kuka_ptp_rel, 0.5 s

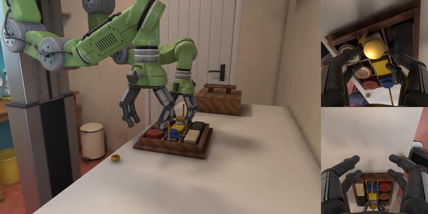R joints 7 -1 62 54 118 150 -72, 534 -252 149, 0 0 -100, -100 -6 0, 61, tips 19 -38 146, 18 38 147, -18 37 147, -18 -38 146. L joints -15 0 58 42 142 124 -45, 527 51 69, -3 -10 -99, 96 -30 0, 55, tips 18 35 147, 18 -35 146, -18 -35 147, -18 35 147. Torso joints 845. Base. Camera 763 -740 333, -36 90 -26, 93 37 0

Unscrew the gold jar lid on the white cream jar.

R: GRIP(59.9)
L: PTP_REL {A1 0.06, A2 0.30, A3 2.81, A4 -4.78, A5 -0.99, A6 1.11, A7 -23.97}
L: GRIP(54.4)
